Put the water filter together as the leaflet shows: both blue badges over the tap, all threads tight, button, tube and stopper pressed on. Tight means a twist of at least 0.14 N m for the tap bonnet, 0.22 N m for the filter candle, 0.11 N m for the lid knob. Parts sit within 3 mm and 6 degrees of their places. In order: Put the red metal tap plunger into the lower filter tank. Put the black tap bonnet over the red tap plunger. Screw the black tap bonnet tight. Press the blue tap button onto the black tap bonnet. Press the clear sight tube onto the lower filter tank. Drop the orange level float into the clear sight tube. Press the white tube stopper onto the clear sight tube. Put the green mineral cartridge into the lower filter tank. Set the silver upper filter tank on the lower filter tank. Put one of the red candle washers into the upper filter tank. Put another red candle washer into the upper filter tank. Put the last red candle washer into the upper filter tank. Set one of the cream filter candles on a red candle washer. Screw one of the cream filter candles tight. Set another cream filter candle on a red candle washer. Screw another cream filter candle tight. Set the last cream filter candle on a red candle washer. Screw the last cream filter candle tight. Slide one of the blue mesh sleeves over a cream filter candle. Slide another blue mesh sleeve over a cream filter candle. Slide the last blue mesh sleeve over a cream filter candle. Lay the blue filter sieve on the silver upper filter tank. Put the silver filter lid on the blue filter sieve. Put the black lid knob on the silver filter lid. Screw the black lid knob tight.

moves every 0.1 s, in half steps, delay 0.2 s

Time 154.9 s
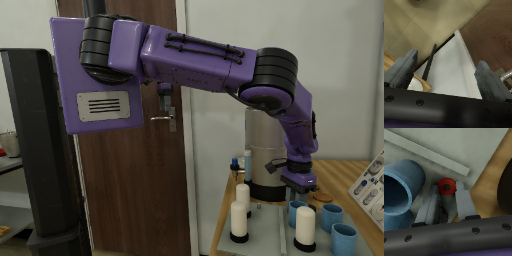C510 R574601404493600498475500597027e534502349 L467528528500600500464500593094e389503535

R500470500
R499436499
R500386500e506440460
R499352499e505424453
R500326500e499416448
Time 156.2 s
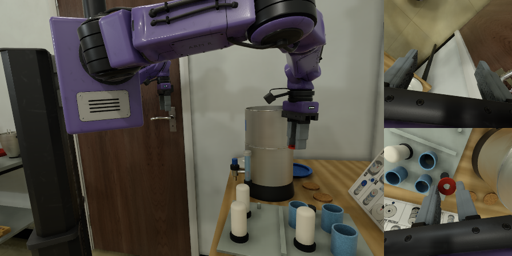C510 R574544405494600500493500600027e533474335 L467528528500600500464500593094e389503535

R493426532500628500500
R493440532500630500500e501494507
R491450531500630500500
R491458531500630500500
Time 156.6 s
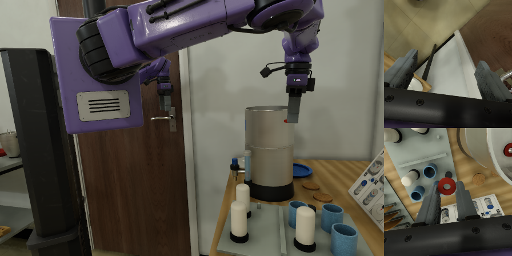C510 R573529410494600504554500584027e532470336 L467528528500600500464500593094e389503535

R491464531500630500500
R491468531500630500500
R493472530501630501500
R493474530501630499500
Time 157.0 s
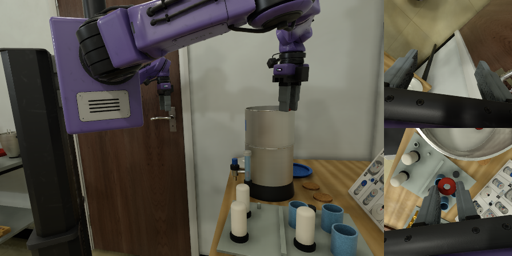C510 R571523414498600506595500531027e533470338 L467528528500600500464500593094e389503535

R494478528501630499500
R493480530500628500500e507506524
R493484530500630500500
R493486530500630500500
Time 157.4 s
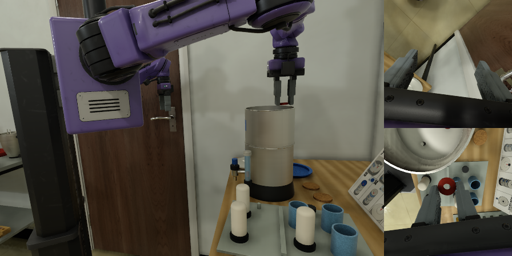C510 R570519419503600506594500465027e533469340 L467528528500600500464500593094e389503535

R491488528500630500500
R493488527500630500500
R490490527500630500500
R490492527501630499500
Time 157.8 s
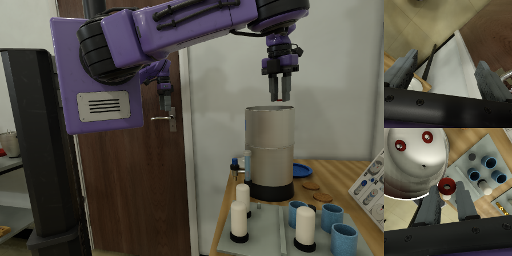C510 R569516423506600503551500414027e535470345 L467528528500600500464500593094e389503535

R490494527501630499500
R491498528500630500500
R491498528500630500500
R490500530500628500500e505516542
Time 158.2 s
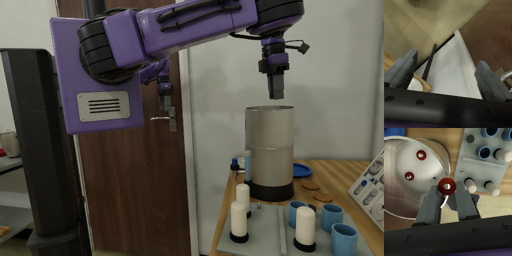C510 R568515427507600499485500401027e535470350 L467528528500600500464500593094e389503535

R488502528500628500500e505518542
R488504528500628500500e504524538
R488506528500630500500
R488510528500630500500
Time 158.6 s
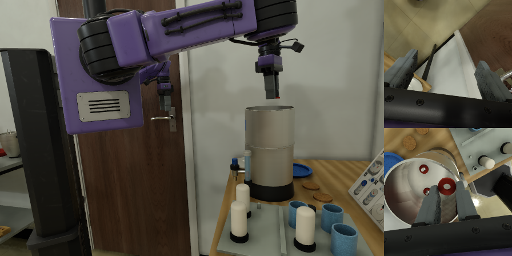C510 R566515432505600495427500432027e536473357 L467528528500600500464500593094e389503535

R488514528500630500500
R487520530500630500500
R488524528500626500500
R490532527500610500500
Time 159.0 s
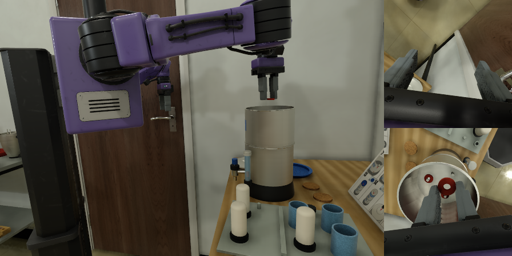C510 R565517436500600493400500494027e536477363 L467528528500600500464500593094e389503535

R491536520500588500500
R496530513500558500500
R497518506
hold
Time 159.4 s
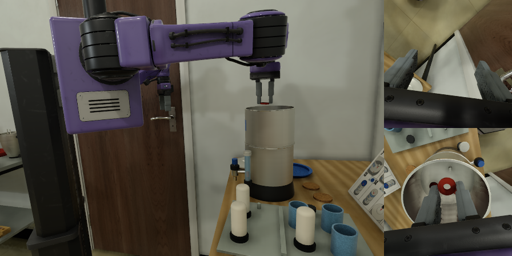C510 R563521440497600494412500548027e536482366 L467528528500600500464500593094e389503535

hold
hold
hold
R500514500
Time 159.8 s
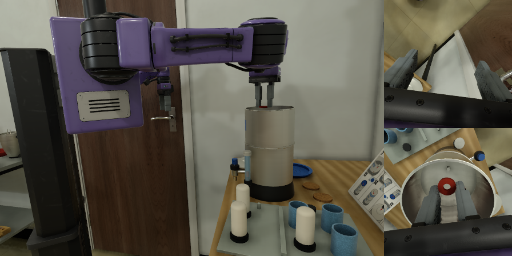C510 R563523441496600494417500556027e536483366 L467528528500600500464500593094e389503535

R500528500
R500550500
R500566500
R500580500
R500588500
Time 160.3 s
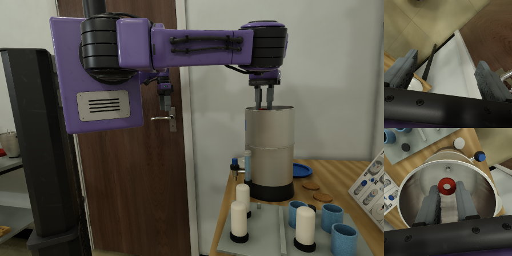C510 R563527441496600494417500556027e536487366 L467528528500600500464500593094e389503535

R500594500
R500592500
R500578500
R500558500
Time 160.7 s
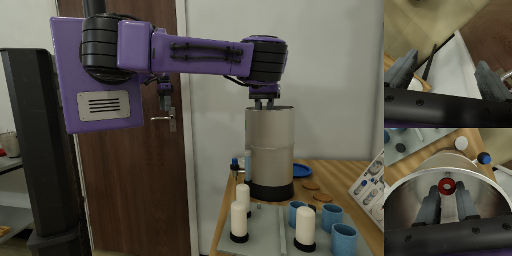C510 R563540441496600494417500556027e536495366 L467528528500600500464500593094e389503535

R500540500
R499530499
R499524499
R499522499
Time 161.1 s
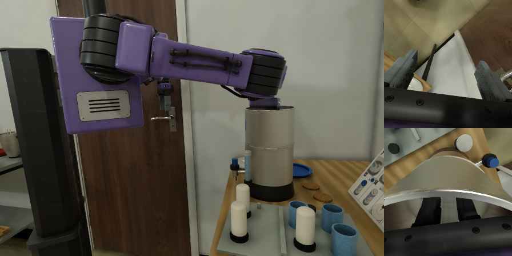C510 R563550441496600494417500556027e535499366 L467528528500600500464500593094e389503535

R500520500
R500518500
hold
R500508500
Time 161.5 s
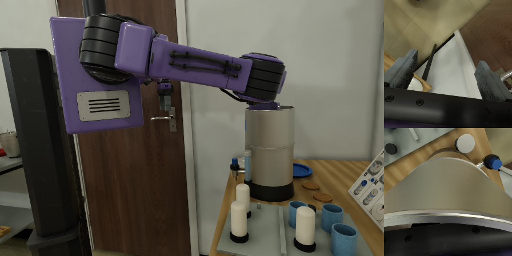C510 R563553441496600494417500556027e534501366 L467528528500600500464500593094e389503535

hold
hold
hold
R500500500500500500508
